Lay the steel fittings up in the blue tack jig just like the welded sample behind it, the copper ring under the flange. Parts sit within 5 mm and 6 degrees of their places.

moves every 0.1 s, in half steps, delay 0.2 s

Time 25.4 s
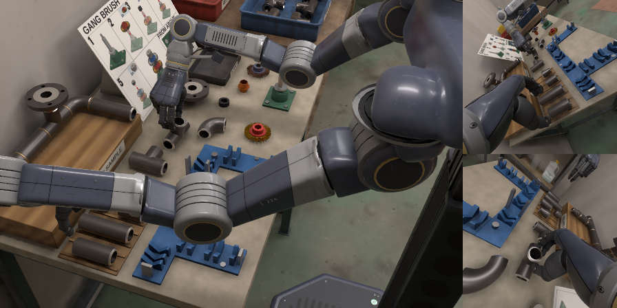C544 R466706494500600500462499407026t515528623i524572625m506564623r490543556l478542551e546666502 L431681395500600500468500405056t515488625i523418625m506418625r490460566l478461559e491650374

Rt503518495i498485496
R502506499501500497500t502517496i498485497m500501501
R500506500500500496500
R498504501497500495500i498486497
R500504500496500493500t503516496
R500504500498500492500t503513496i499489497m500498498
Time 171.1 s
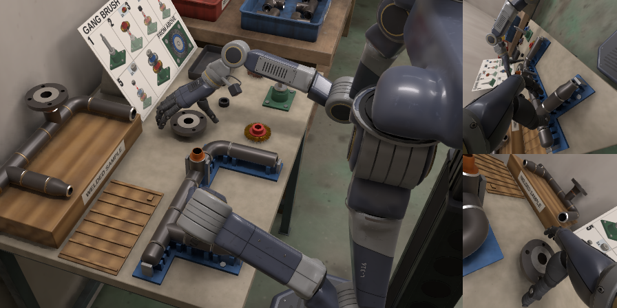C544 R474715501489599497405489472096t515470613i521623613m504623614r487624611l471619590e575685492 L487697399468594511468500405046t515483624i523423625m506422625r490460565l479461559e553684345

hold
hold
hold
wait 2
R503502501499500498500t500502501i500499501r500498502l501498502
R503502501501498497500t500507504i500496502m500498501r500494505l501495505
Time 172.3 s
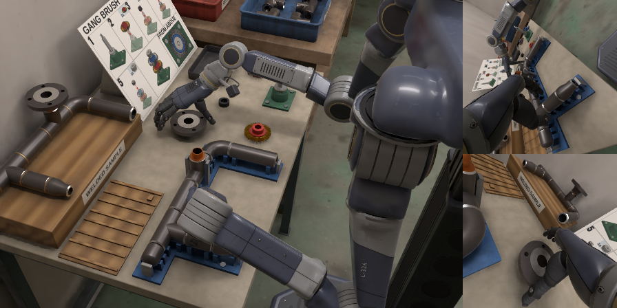C544 R473716501489599497405488471096t515470613i521618616m504620617r487619614l472616593e575685492 L487697399468594511468500405046t515483624i523423625m506422625r490460565l479461559e553684345

Rt500507504i500498501m500499500r500497502l500498502
Rt500506503l500498502
Rt500505502i500497501m500497501r500497502l500498502
Rt500505502i500498502m500498502l500498502
Ri500498501
Ri500498501m500498501r500499501l500498501
Rt500504502i500497501m500498501r500498502l500498501
Rm500498501
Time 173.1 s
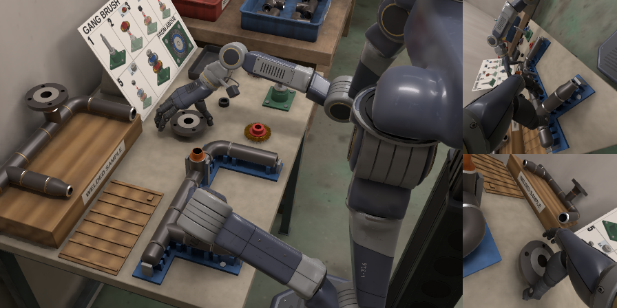C544 R473716501489599497405488471096t515478617i521616618m504618618r487614617l472611597e575685492 L487697399468594511468500405046t515483624i523423625m506422625r490460565l479461559e553684345

Ri500499501r500498501l500499501
Rt500503501i500499501m500498501r500498501
Rt500503501i500499501l500499501
Rt501503501i500498501m500498501l500499501
Rr500499500l500499501
Rt501502501i500499501m500499501
Rt500503502i500499501r500499500l500499501
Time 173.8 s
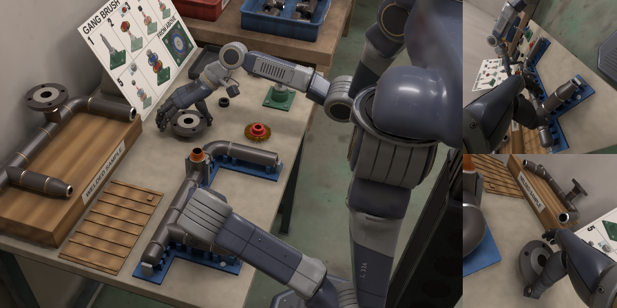C544 R473716501489599497405488471096t515482619i521612620m504614620r488611620l472609599e575685492 L487697399468594511468500405046t515483624i523423625m506422625r490460565l479461559e553684345

Rt500504502i500498501m500499501
Rt500505502i500497501m500498501r500498501l500498501
Rt500497499i500502499m500500501r500504498l500504497
Rt500496499i500500501m500497503r500497502l500498501
Rm500496503
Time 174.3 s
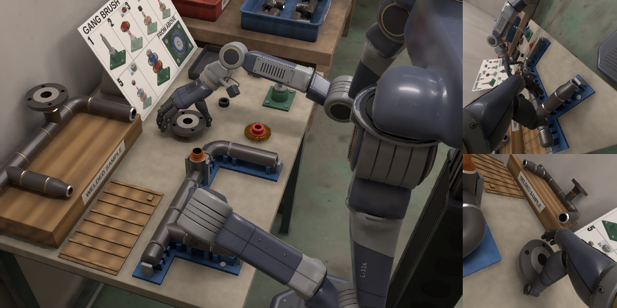C544 R473716501489599497405488471096t515485620i521610621m504613621r488610620l472607601e575685492 L487697399468594511468500405046t515483624i523423625m506422625r490460565l479461559e553684345

Ri500497502m500495503l500496503
Ri500495503m500496502
Rt500508503i500497501m500498500r500498500l500498501
Ri500498500
Rt500510503i500497500m500498500r500496500l500497501
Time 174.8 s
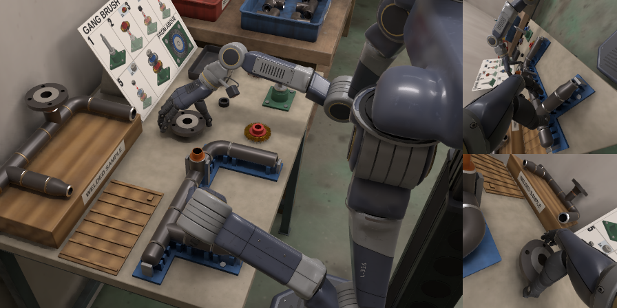C544 R472716501489599497405488471096t515481619i521609623m504608625r488607622l472605602e575685492 L487697399468594511468500405046t515483624i523423625m506422625r490460565l479461559e553684345

Rt500507502i500499500m500498501l500498501
Rt499506502i500498501
Rt499506502i500497501m500498501
Rt499507502i500496501
Rt500510502
Rt500511503i500495501m500499500
hold
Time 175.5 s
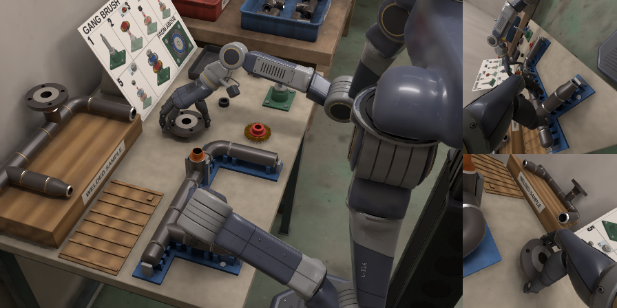C544 R473716501488599497405488471096t515487622i521605624m504604626r488602622l472601604e575685492 L487697399468594511468500405046t515483624i523423625m506422625r490460565l479461559e553684345

Rt499506501
Rt499502500i500498500m500501499
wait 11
Rt500501500i500499500
Rt501500500i500501500
R502502499t500498499i500502499m500502500r500502500l500502499
R502500499t500497499i500504499m500503500r500503500l500503498
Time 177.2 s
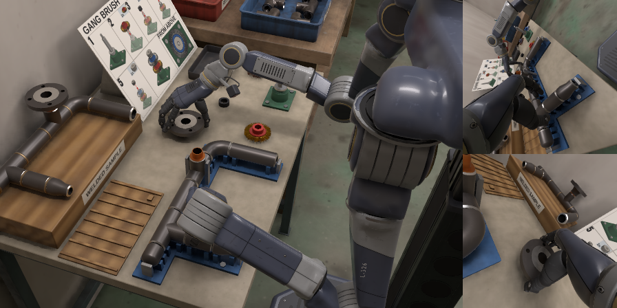C544 R472716501488599497405487471096t516489622i521604625m504604625r488602622l472601604e575685492 L487697399468594511468500405046t515483624i523423625m506422625r490460565l479461559e553684345

R504498500501500497500t499496498i500505498m500505499r500505499l500505497
R508498502500500496500t499494497i500511494m500510495r500511495l500508495
R512496505500500496500t499493497i500512493
R512494505503500496500t500496498i500508494r500507496l500505497
R509494504i500506496
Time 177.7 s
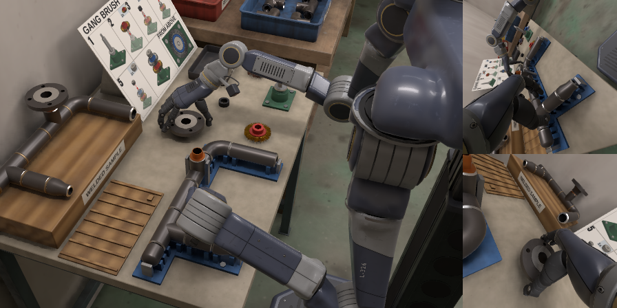C544 R473716501490599496405489471096t515482619i521609623m504612622r488611619l472609599e575685492 L487697399468594511468500405046t515483624i523423625m506422625r490460565l479461559e553684345

Ri500502498l500502499
R502500499499500498500t500499500i500500499
R502500499i500499500
hold
hold
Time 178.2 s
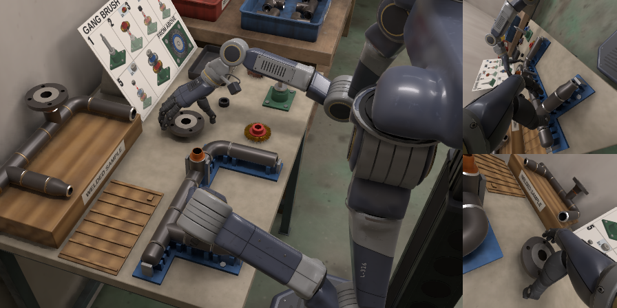C544 R475715502492600497405491471096t515479618i521615618m504616620r488616616l472612597e575685492 L487697399468594511468500405046t515483624i523423625m506422625r490460565l479461559e553684345

R502500499t500501500i500501500r500497502l500498502
Rt500507502i500497501m500498500r500495503l500496503
R501500497t500503501i500497502m500497502r500497502l500497502
Rt500503502i500495503m500496503r500496503l500496503
R502500499m500496503r500497502
Ri500496503m500495503
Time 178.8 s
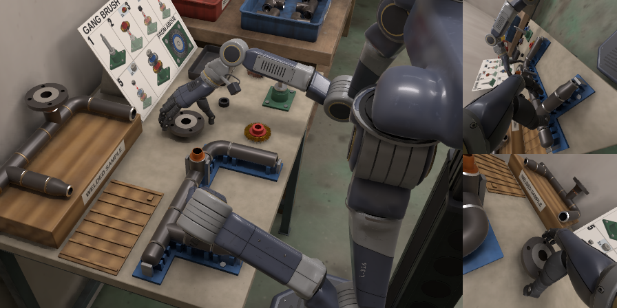C544 R475715501492600497405491471096t515483619i521613620m504614621r488612619l472609599e575684492 L487697399468594511468500405046t515483624i523423625m506422625r490460565l479461559e553684345

Rt500503502i500498501m500499500
Rt500513504i500492503m500495501
Rt500525505i500485504m500493501r500496501l501496502
Rt500499500i500499500m500500501r499500500l501500500
Rt500492498r500501500l500501499
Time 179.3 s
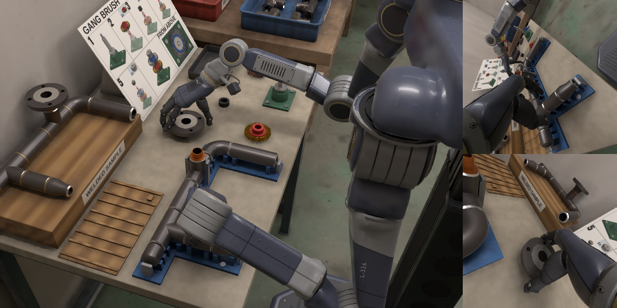C544 R474715501491600497405491471096t515491623i521607624m504608624r488609621l471606601e575684492 L487697399468594511468500405046t515483624i523423625m506422625r490460565l479461559e553684345

Rt500497499i500495502m500496501r500493500l500495503
Rt500514502i499488503m500490501r500490501l500492505
Rt501529503i499482504m500487501
Rt500498500i500499500m500501500r500503500l500502499
Rt500497500m500502500r500505500l500504498
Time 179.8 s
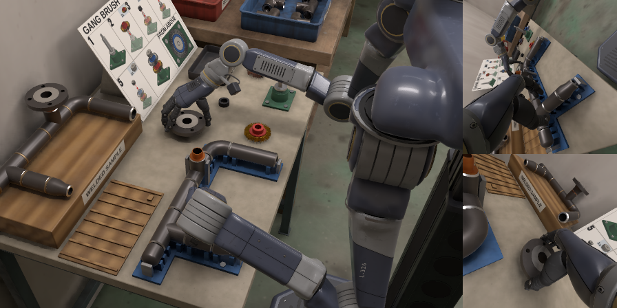C544 R474715501491600497405491471095t515493623i521603625m504602625r487600622l472599605e575684492 L487697399468594511468500405046t515483624i523423625m506422625r490460565l479461559e553684345

Rt500496500m500502500
Ri499498501
Ri499497501
Rt500499500i499502499m500495500r500496500l500497502
hold
Rt500502500i499500500m501500500l500498501
Rt500516504i500493503m500498501
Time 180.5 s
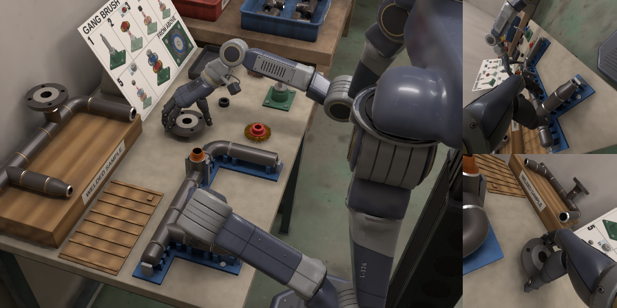C544 R475715501492600497405491471096t515487623i521606624m504604625r487603622l472602604e575684492 L487697399468594511468500405046t515483624i523423625m506422625r490460565l479461559e553684345

Rt501531505i500485504m500493501
Rt501540505i500481505m500489501
Rt501536504i499480505m500488501r500494501
Rt500532502i499477505m500485500r501492501l500499501
hold
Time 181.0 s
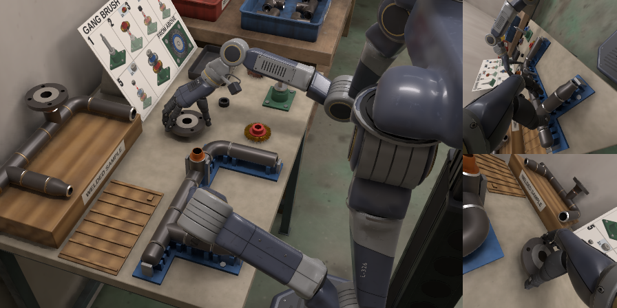C544 R475715502492600497405492471096t516494625i521607624m504604625r487601622l472600605e575684492 L488697399468594511468500405046t515483624i523423625m506422625r490460565l479461559e553684345

Rm500485500
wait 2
R502498499
R502494499
R502490499
R502484499
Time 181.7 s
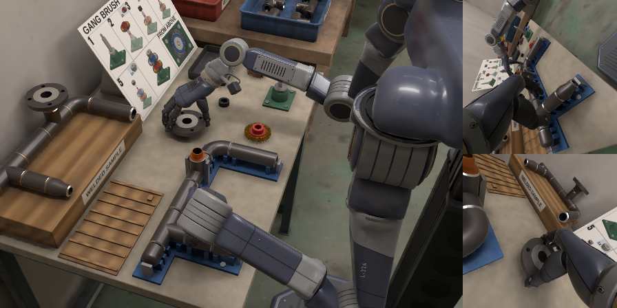C544 R475715501492600497405491471094t516495625i521606624m504603625r487599622l472597606e574684492 L487697399468594511468500405046t515483624i523423625m506422625r490460565l479461559e553684345

R502480499t498531502
R502476499
hold
R502484499i498480504m501486501
L502500499
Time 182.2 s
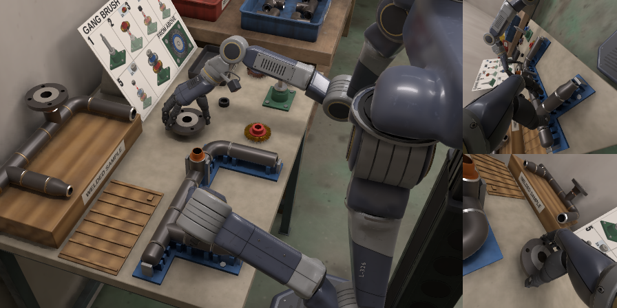C544 R475713501492600497405492471094t515495625i522604625m503603625r487598622l472597606e574684493 L487697399468594511468500405046t515483624i523423625m506422625r490460565l479461559e553684345

hold
hold
R503484496
R504472491
R506452483498498501500
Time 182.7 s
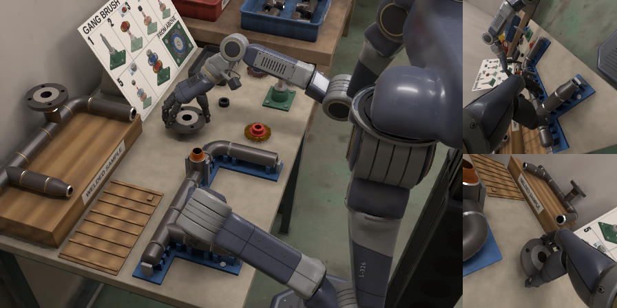C544 R475712501492600497405492471094t515495625i522604625m504602626r487598622l472597606e574684493 L487697399468594511468500405046t515483624i523423625m506422625r490460565l479461559e553684345

R508438477496498500500
R509428470496498500500
R511426462496496500500
R512434452
R514446442498496501500
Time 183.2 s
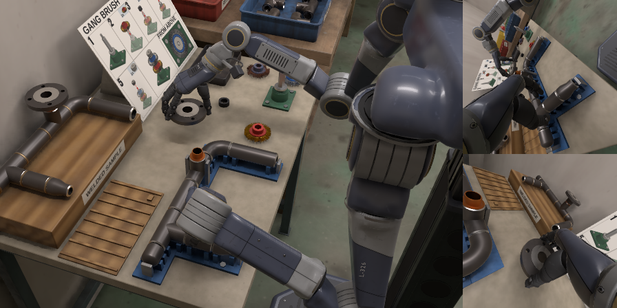C544 R476700496492600494405491470094t515495625i522604625m504602626r487598622l472597606e572683494 L487697399468594511468500405046t515483624i523423625m506422625r490460565l479461559e553684345

R516460429t499531502i497481504r502494501
R517468424498498501500
R519474419497496499500
R517476420
R515482425
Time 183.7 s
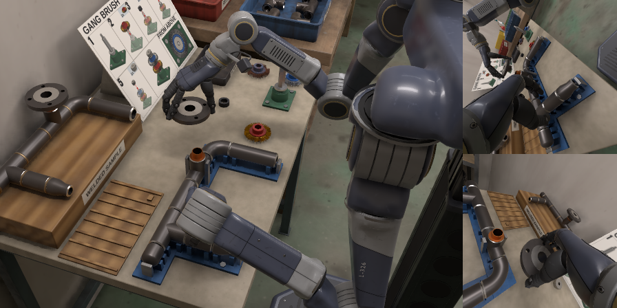C544 R479687480492599492406490468094t515495625i521604625m504602626r487598622l472597606e570683492 L487697399468594511468500405046t515483624i523423625m506422625r490460565l479461559e553684345

R515490432500498500500
R513496438
R514498442
R512498456
R509498472
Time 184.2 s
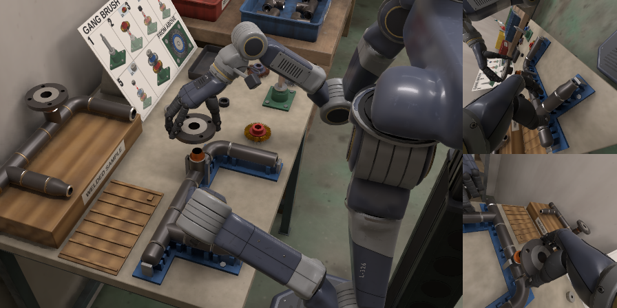C544 R483685460493599492407490466094t515495625i521604625m504602626r487598622l472597606e569684488 L487697399468594511468500405046t515483624i523423625m506422625r490460565l479461559e553684345

R507496487
hold
hold
hold
hold
R504494503
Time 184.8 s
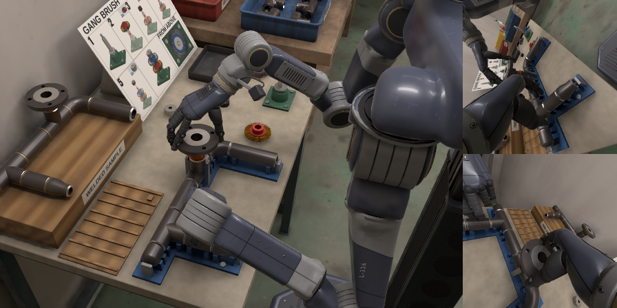C544 R484686453492599491407490466094t515495625i521604625m504602626r487598622l472597606e570685486 L487697399468594511468500405046t515483624i523423625m506422625r490460565l479461559e553684345

hold
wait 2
R501500502
R500504500
R501504502
R503504501
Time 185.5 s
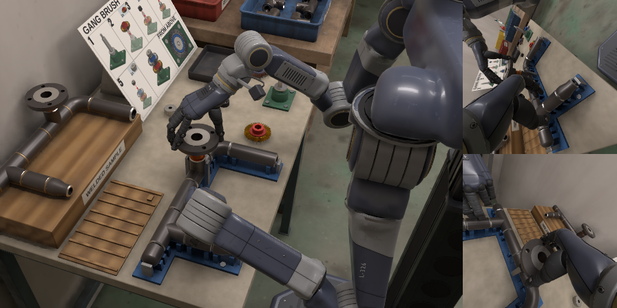C544 R484686453492599491407490466094t515495625i521604625m504602626r487598622l472597606e570685486 L487697399468594511468500405046t515483624i523423625m506422625r490460565l479461559e553684345

R503504501
R503504501
R503500501t498530502i497482504m502486500
hold
hold
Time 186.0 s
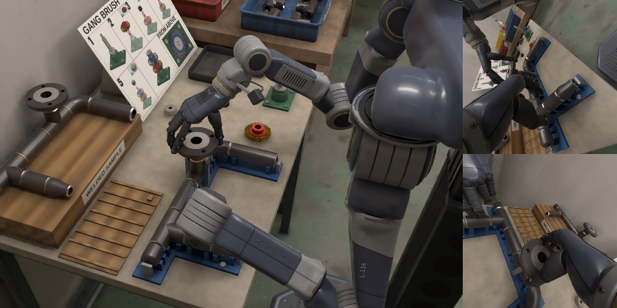C544 R484689453493599491407490466094t515495625i521604625m504602626r487598622l472597606e572685486 L487697399468594511468500405046t515483624i523423625m506422625r490460565l479461559e553684345

R503498501
R503504501
R503506501
R503504501
R503500501
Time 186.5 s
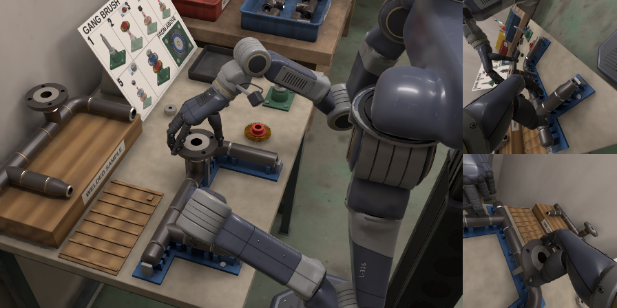C544 R484690453492599491407490466094t514494625i521604625m504602626r487598623l472597606e573686485 L487697399468594511468500405046t515483624i523423625m506422625r490460565l479461559e553684345

R504502503
hold
R502502503500500500500
hold
hold
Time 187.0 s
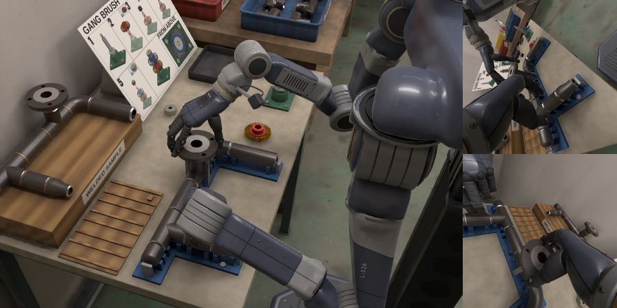C544 R484691453492599491407489466094t515494625i521604625m504602626r487598623l472597606e574686485 L487697399468594511468500405046t515483624i523423625m506422625r490460565l479461559e553684345

R504500503t499522503i497488503m501491501r502496500
Rt499516502i497491502m501492500
R504502503t499508501i498496501m500496500r501498500l500501500
Rt500501500i500499500m500499500r500500501l500501500
Rt500499500i500501500m500502500r500502500
Rt500499500i500503499m500503500r500503500l500502499
R504500503
hold
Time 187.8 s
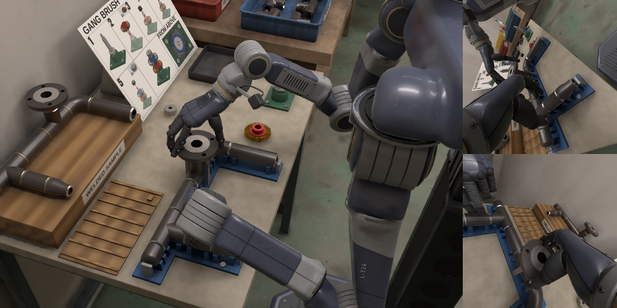C544 R484691453491599491407489466096t515491624i521605624m504603626r488599623l472597606e574686485 L487697399468594511468500405046t515483624i523423625m506422625r490460565l479461559e553684345

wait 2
Rt499494498i499507496m500504498r500507498l500506496
R503498501t500493497i500509495r500508498
Ri500506496r500507498
Rt500498499i501500500
Rt500496497i500504497m500505497r500505497l499510493
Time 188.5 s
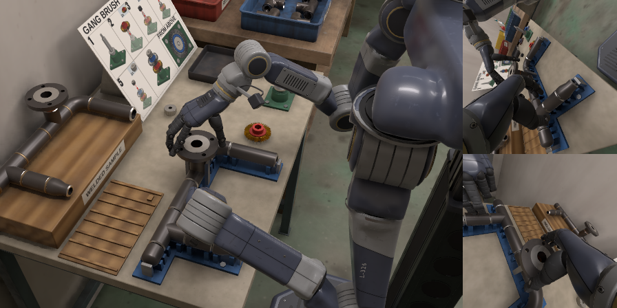C544 R484691453492599492407490466096t515487622i521610622m504608624r488606621l473601604e574686485 L487697399468594511468500405046t515483624i523423625m506422625r490460565l479461559e553684345

Rt500496498i500505497
Rt500497498m500504498r500504498
Rl499504497
Rl499504497
hold
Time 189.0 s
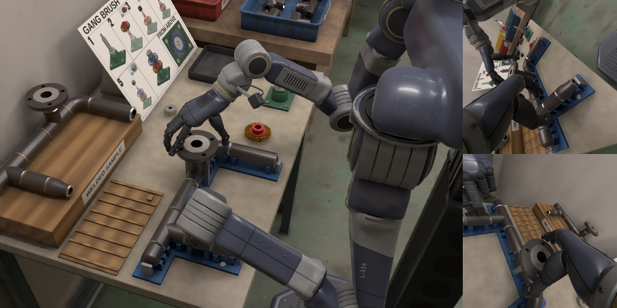C544 R484691453492599491407490466096t515481619i521611622m504613621r487614618l472609599e574686485 L487697399468594511468500405046t515483624i523423625m506422625r490460565l479461559e553684345

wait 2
R503490501t500499500i501506497e492496511 L505488497497498499500
R503478501t500498499i500504497m500502499r500502499l500502498 L506476494495496498500
R503466501i500503497 L507466492494496497500
R503458501i500503497r500502498l500503498 L508458489493496495500
R505456504t500498499i501506496m500501499 L511458487492494493500
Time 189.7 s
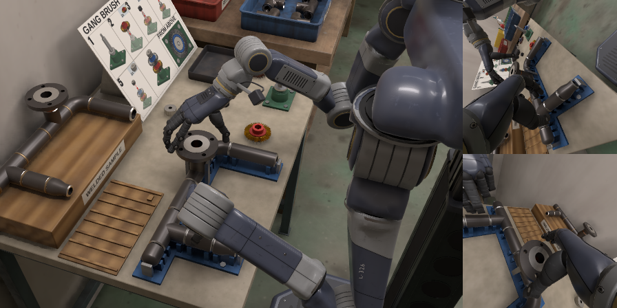C544 R484688453492599491407489466096t515480619i521612621m504614621r487615617l472610598e572685486 L488694398469595508470498405046t515483624i523423625m506422625r490460565l479461559e552683343

R507460508i501507496 L518462483489492492500
R514468522 L530468476486488487500e476470456
R523474537502500499500 L542474469484486484500e481458437
R534474552503500498500i500504497 L551478465482484480500e487450432
R540474563503500498500 L553478464481484478500e491444434
